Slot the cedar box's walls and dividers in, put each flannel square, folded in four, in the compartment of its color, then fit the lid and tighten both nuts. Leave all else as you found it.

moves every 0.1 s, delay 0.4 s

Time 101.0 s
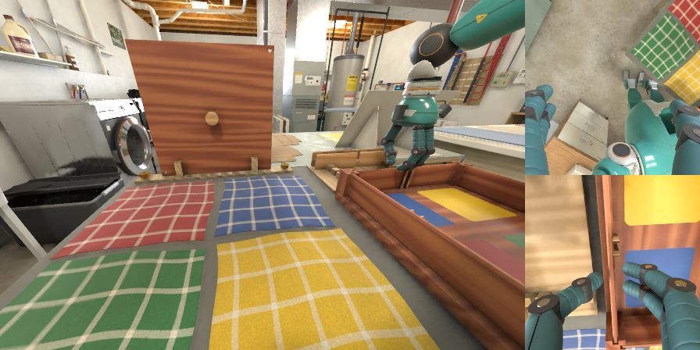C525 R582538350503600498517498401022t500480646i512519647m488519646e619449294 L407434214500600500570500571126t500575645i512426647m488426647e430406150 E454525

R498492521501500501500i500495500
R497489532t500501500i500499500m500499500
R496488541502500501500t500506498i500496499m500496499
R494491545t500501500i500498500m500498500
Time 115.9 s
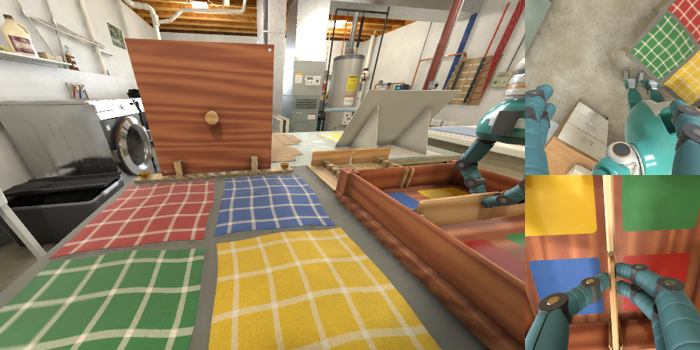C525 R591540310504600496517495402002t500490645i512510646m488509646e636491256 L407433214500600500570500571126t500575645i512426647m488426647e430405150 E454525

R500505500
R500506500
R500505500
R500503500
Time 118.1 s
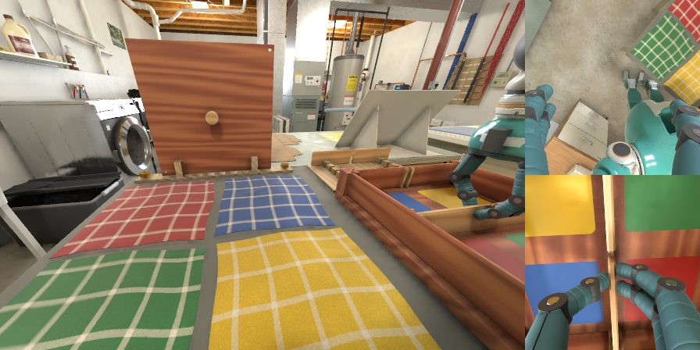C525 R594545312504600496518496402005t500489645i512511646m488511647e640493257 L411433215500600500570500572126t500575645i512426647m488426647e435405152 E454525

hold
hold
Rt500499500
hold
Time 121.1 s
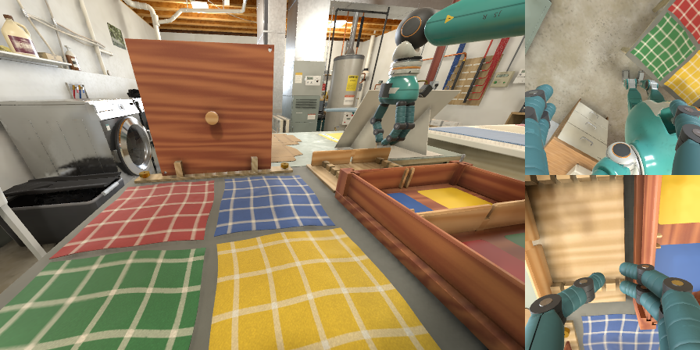C525 R584529374501600499516499401016t500483645i512516646m488516646e619469310 L411433216500600500570500572126t500575645i512426647m488426647e435405151 E454525

R497501523e483506515
R497502522 Le500500500
R496505523
R494512527
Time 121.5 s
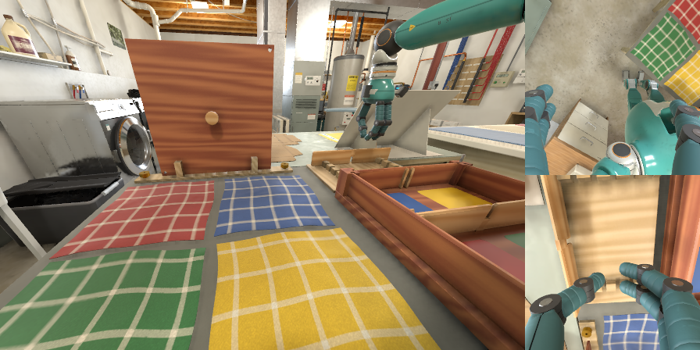C525 R578529385501600500516499401016t500483645i512516646m488516646e605466317 L407433214500600500570500571126t500575645i512426647m488426647e430405150 E454525

R495525526
R495521523
R497515515
R499508506
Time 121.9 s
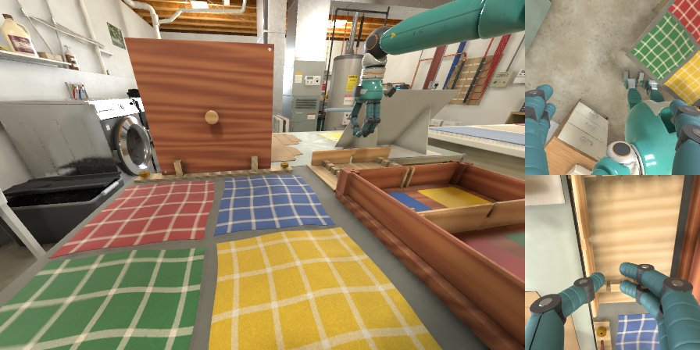C526 R580530397500600500516500401016t500483645i512516646m488516646e599474327 L411432215500600500570500572126t500575645i512426647m488426647e435405151 E454525

hold
hold
hold
R499501501
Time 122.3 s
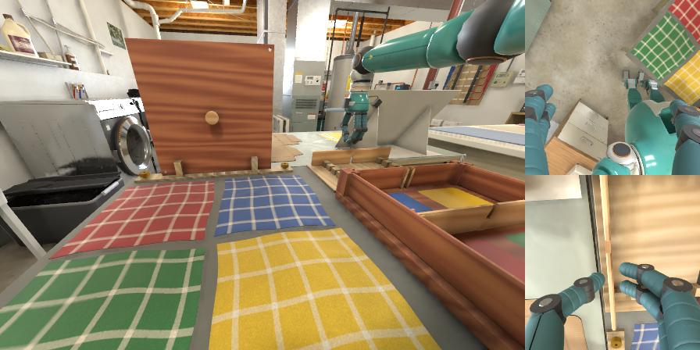C526 R579539405500600499516499401016t500483645i512516646m488516646e589480331 L411433215500600500570500572126t500575645i512426647m488426647e435405151 E454525

R499503501
R499504500
R499505499
R499505499
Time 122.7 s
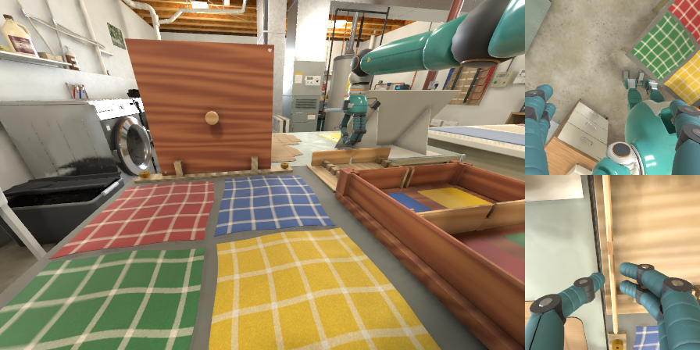C525 R575539404501600500516500401016t500483645i512516646m488516646e585480330 L407433214500600500570500571126t500575645i512426647m488426647e430405150 E454525

R499505500
R499505500
R499506500
R500506500
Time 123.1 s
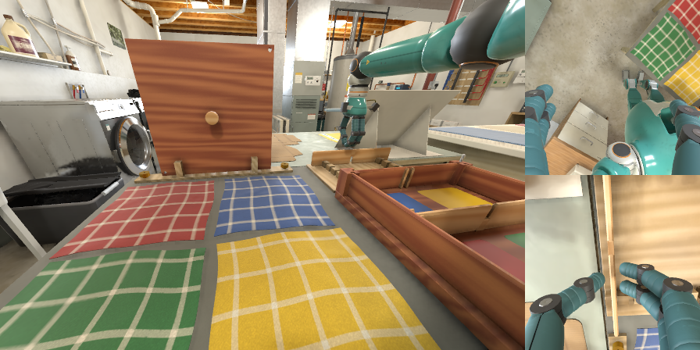C525 R578541406501600500516500401016t500483645i512516646m488516646e589481331 L411433215500600500570500572126t500575645i512426647m488426647e435405151 E454525

R500505500
R500505500
R500506500
R500506500
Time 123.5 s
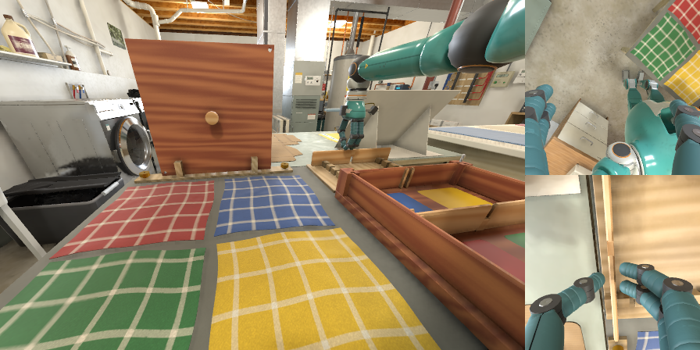C525 R578544406501600500516500401016t500483645i512516646m488516646e588482332 L411433215500600500570500572126t500575645i512426647m488426647e435405151 E454525

R500505500
R500505500
R500505500
R500504500
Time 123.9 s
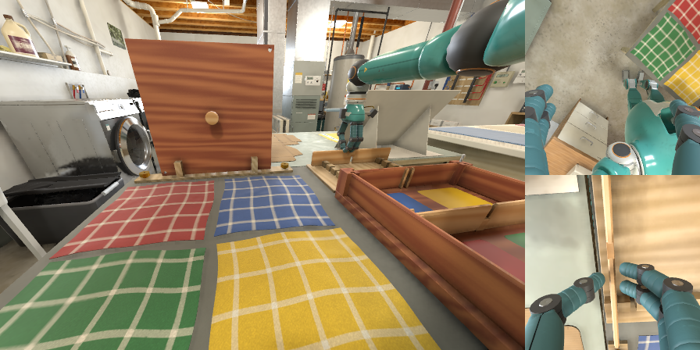C525 R574546404501600500516500401016t500483645i512516646m488516646e584484330 L407433214500600500570500571126t500575645i512426647m488426647e430405150 E454525

hold
hold
hold
R500500500t500505500i500496500m500495500
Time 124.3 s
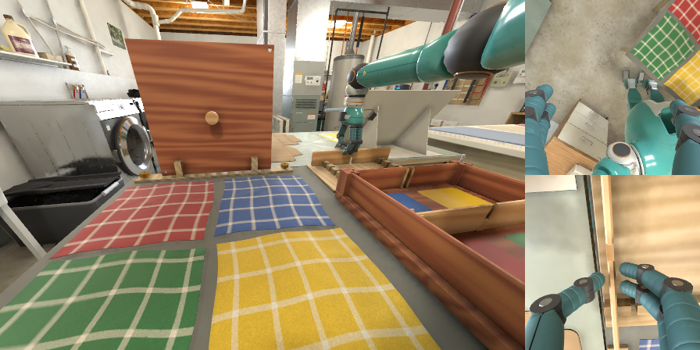C525 R574548404501600500516500401016t500483645i512516646m488516646e584485330 L407433214500600500570500571126t500575645i512426647m488426647e430405150 E454525

R500501501
R500502501t500505500i500496500m500495500
Rt500505500i500495500m500495500
R500501500t500505500m500495500
Rt500499500i500495500m500500499
Rt500509496i500494498m500493497
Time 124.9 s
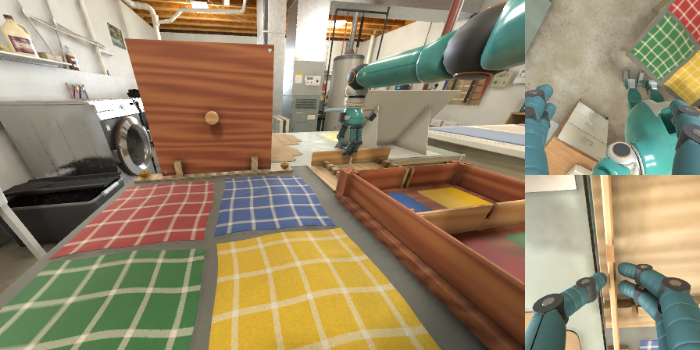C525 R574549404501600500516500401008t500487645i512513646m488512647e583485330 L407433214500600500570500571126t500575645i512426647m488426647e430405150 E454525

Rt500518491i500488494m500486494
Rt500525486i500483491m500481491
hold
Ri500483491
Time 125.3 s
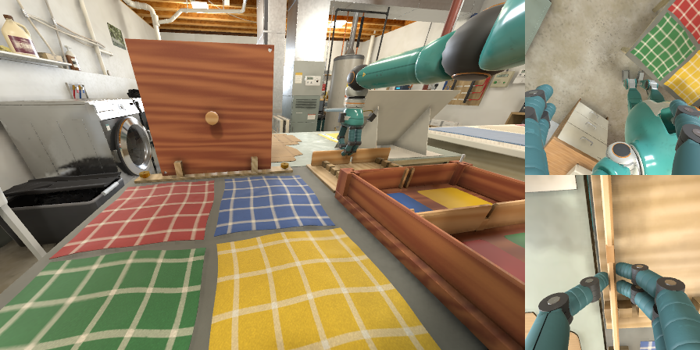C525 R578549406501600500516500401005t500488646i512510647m488510647e587485332 L411433215500600500570500572126t500575645i512426647m488426647e435405152 E454525

hold
R500498500
R499490500
R499479500
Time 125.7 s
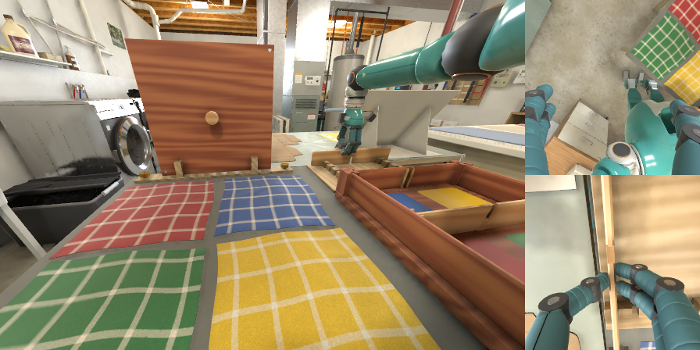C525 R574549404501600500516500401002t500490645i512509646m488509646e583485330 L407433214500600500570500571126t500575645i512426647m488426647e430405150 E454525

R500467498
R501458495
R502456492
R503459489
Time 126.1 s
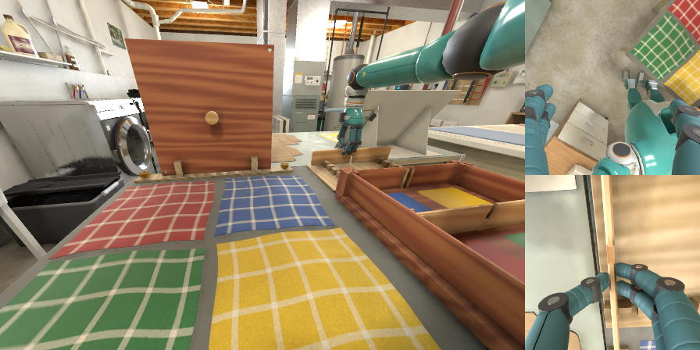C525 R574546404501600500516500401002t500490645i512509646m488509646e584483330 L407433214500600500570500571126t500575645i512426647m488426647e430405150 E454525

R505467484500504500500
R506474480500508500500
R506485480500510500500
R505494482500510501500
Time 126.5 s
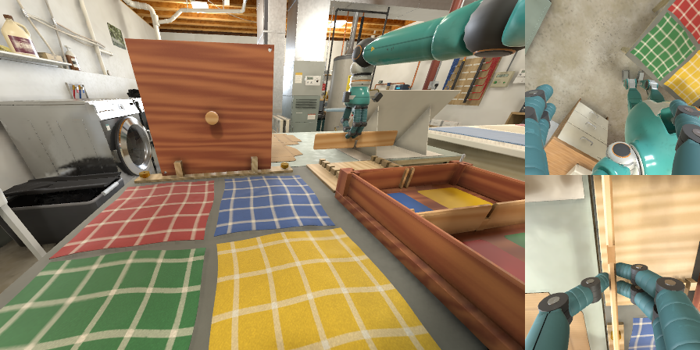C525 R574528401501600500516500401002t500490645i512509646m488509646e590473327 L407433214500600500570500571126t500575645i512426647m488426647e430405150 E454525

R505498483499510501500
R504498485499509500500
R503498489500507500500e504478490
R503499491500505500500e503487493
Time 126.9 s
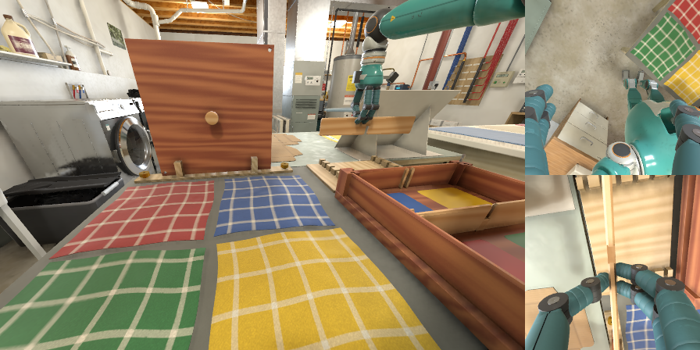C525 R577519393501600501504501400002t500490645i512509646m488509646e600462320 L407433214500600500570500571126t500575645i512426647m488426647e430405150 E454525

R502500492499504500500e504496495
R501500492499504500500e508506496
R502499493500504500500e511514495
R503499493500504500500
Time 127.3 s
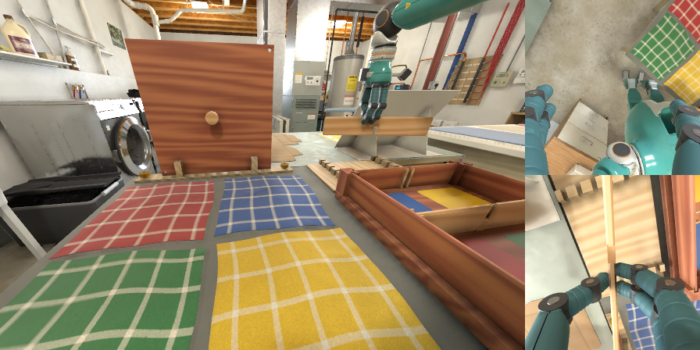C525 R578519387501600501492501400002t500490645i512509646m488509646e603453316 L407433214501600500570500571126t500575645i512426647m488426647e430405150 E454525

R504500493499504500500
R502497493500505500500
R505498484500509500500
R507496476500515500500
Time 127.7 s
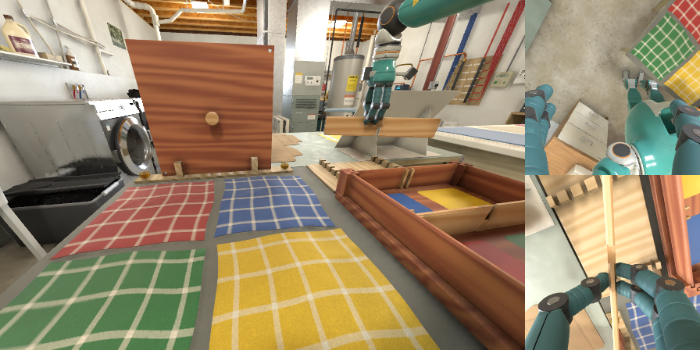C526 R583519386501600500486500401002t500490645i512509646m488509646e611458316 L411434216501600500570500572126t500575645i512426647m488426647e435406152 E454525

R509496471500518500500
R509496469499518500500
R509496470499518500500
R508496470499518500500e518510478
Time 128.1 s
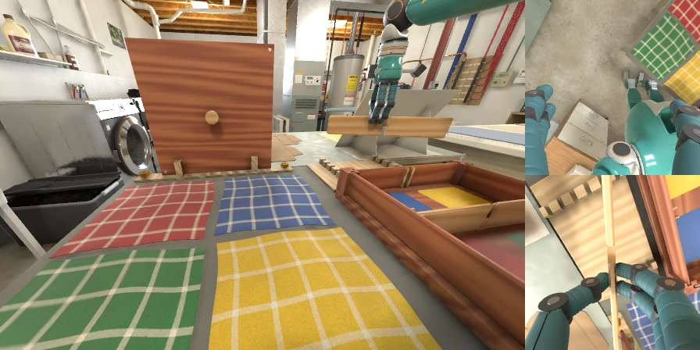C526 R584517381500600500474500403002t500490645i512509646m488509646e618464311 L411433216500600500570500572126t500575645i512426647m488426647e435405152 E454525

R508498469500519500500e518501476
R508499468499519500500e517498475
R508501468499518500500e515504476
R509502469499518500500
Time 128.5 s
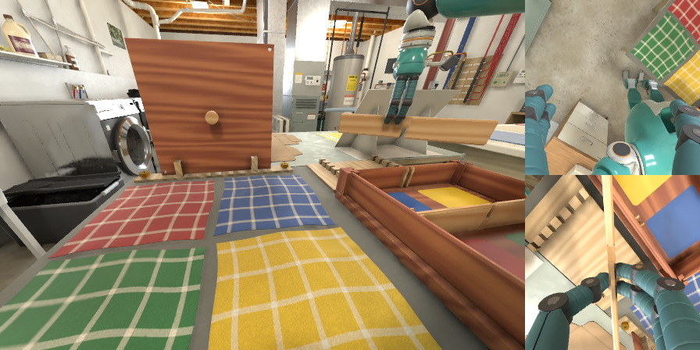C525 R585515365500600500448500414002t500490645i512509646m488509646e622471300 L407433214501600500570500571126t500575645i512426647m488426647e430405150 E454525

R509502468499518500500
R509502467499518500500
R508501467500518500500
R508501467499518500500
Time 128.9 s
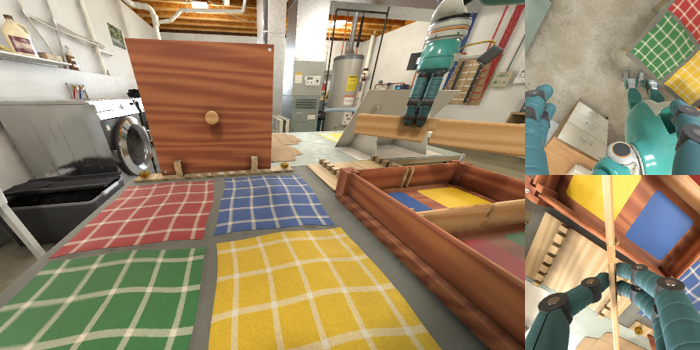C525 R588515351500600500426500432002t500490645i512509646m488509646e629473289 L407433214500600500570500571126t500575645i512426647m488426647e430405150 E454525

R508502468499518500500
R508504469499518500500
R507509472499515500500
R505515476500511500500
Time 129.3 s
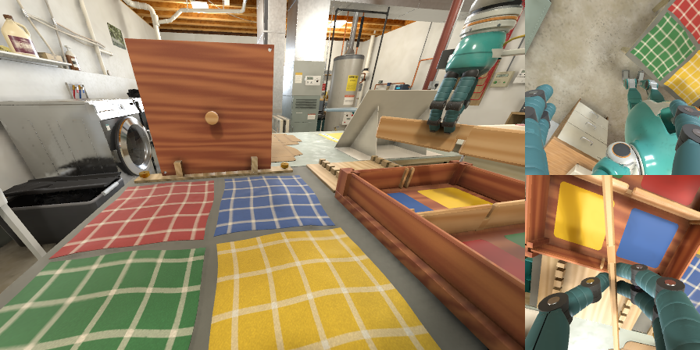C525 R592516337500600500411500455002t500490645i512509646m488509646e634478276 L407433214500600500570500571126t500575645i512426647m488426647e430405150 E454525

R504517481500507500500
R504515487499504500500
R502509493
hold
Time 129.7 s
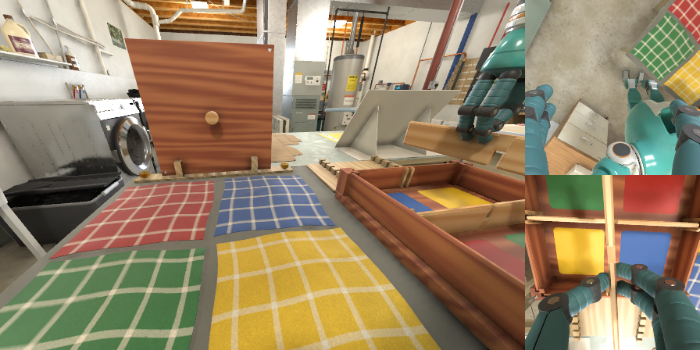C525 R595519324500600500402500478002t500490645i512509646m488509646e637483264 L407433214500600500570500571126t500575645i512426647m488426647e430405150 E454525

R500500500
Rt500522488i500482491m500481491
hold
R500501500
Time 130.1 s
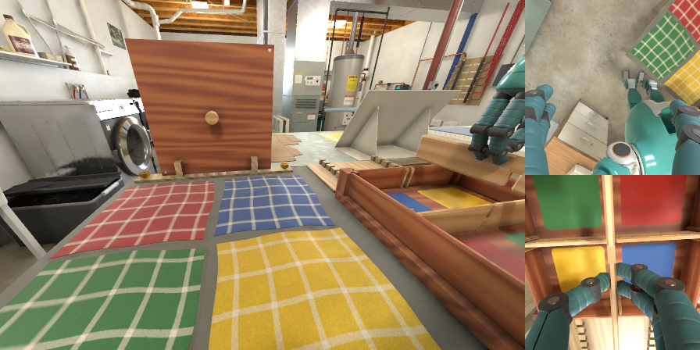C525 R597524319501600499401500484002t500490645i512509646m488509646e637485259 L407433214500600500570500571126t500575645i512426647m488426647e430405150 E454525

R500503500500500501500
R500505501
R500505501500500501500
R499505500500500501500
R499505500500500501500
R500505500500500501500
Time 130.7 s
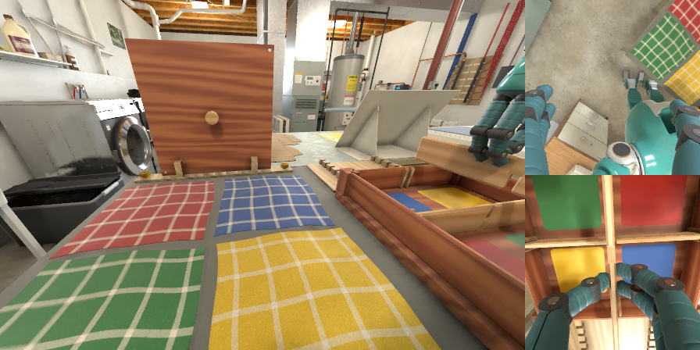C525 R597525319500600499401499484002t500490645i512509646m488509646e637485259 L407433214500600500570500571126t500575645i512426647m488426647e430405150 E454525

R500505500500500501500
R500505501500500501500
R500504501
R500502500
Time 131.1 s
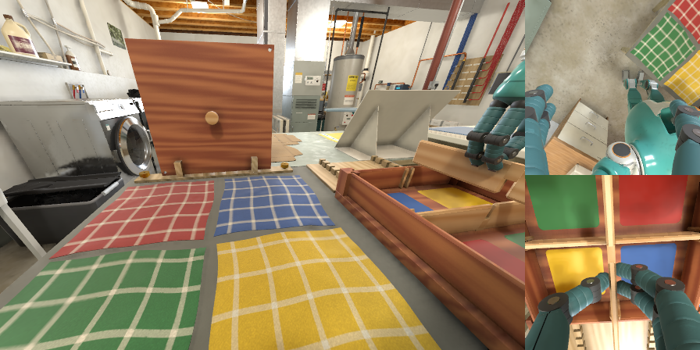C525 R596528319498600499401498484002t500490645i512509646m488509646e637487258 L407433214500600500570500571126t500575645i512426647m488426647e430405150 E454525

hold
hold
R500500500
R500501500
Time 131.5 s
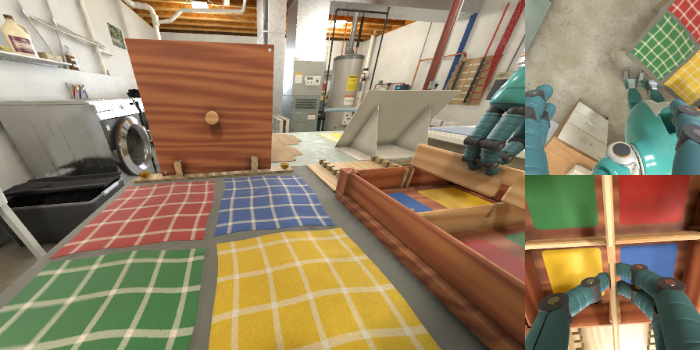C525 R596530319497600499401497484002t500490645i512509646m488509646e637488258 L407433214500600500570500571126t500575645i512426647m488426647e430405150 E454525

hold
R500501500
R500502500
R499502500
R499502500
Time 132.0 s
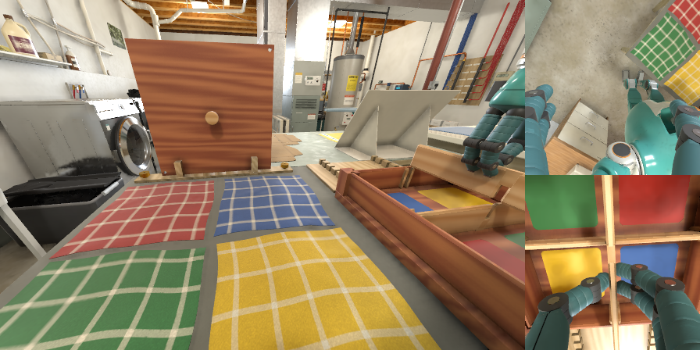C525 R596530319497600499401497484002t500490645i512509646m488509646e637488257 L407433214500600500570500571126t500575645i512426647m488426647e430405150 E454525

R500502500
R500503499
R500503499
R500503500
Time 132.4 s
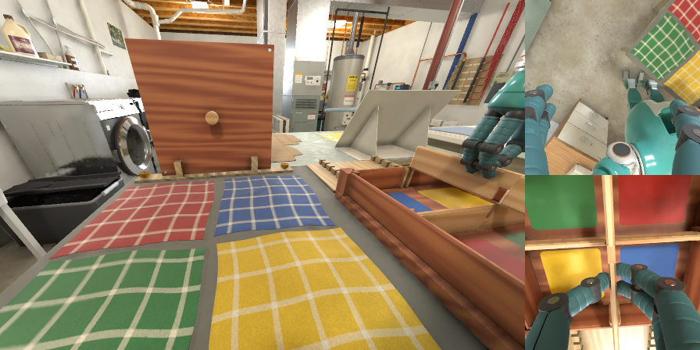C525 R596531319497600499401497484002t500490645i512509646m488509646e637488257 L407433214500600500570500571126t500575645i512426647m488426647e430405150 E454525

R500503500
R500503500
R500504500
R500505500
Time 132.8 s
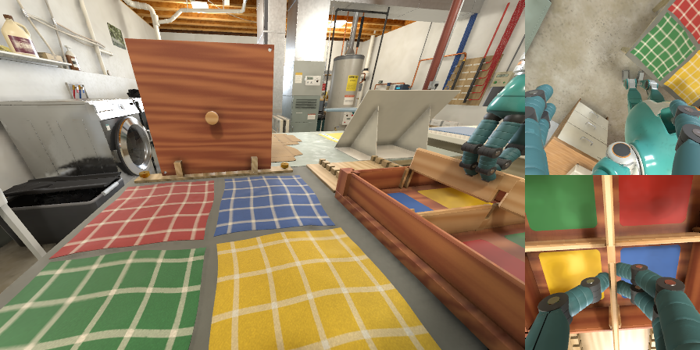C525 R596532319497600499401497484002t500490645i512509646m488509646e637489257 L407433214500600500570500571126t500575645i512426647m488426647e430405150 E454525

R500505500
R500504500
R500504500
R500505500
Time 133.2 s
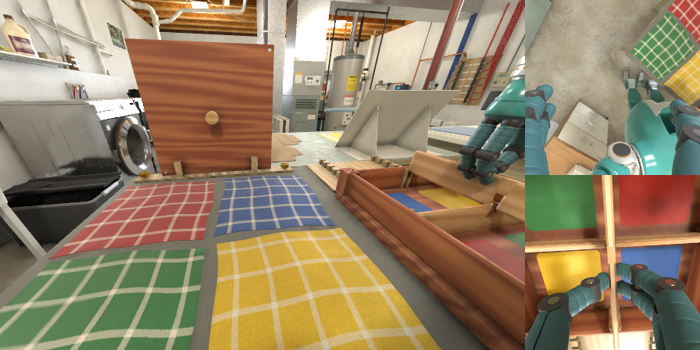C525 R596534319497600499401497484002t500490645i512509646m488509646e637490257 L407433214500600500570500571126t500575645i512426647m488426647e430405150 E454525

R500505500
R500505500
R500505500
R501505501
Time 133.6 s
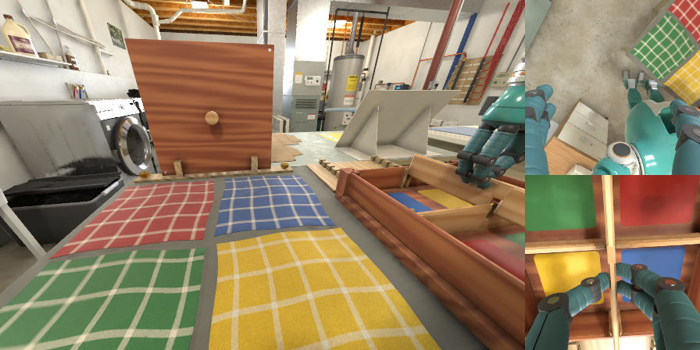C525 R596536319497600499401497484002t500490645i512509646m488509646e636490256 L407433214500600500570500571126t500575645i512426647m488426647e430405150 E454525

R501505500
R500505500
R500505500
R500505500
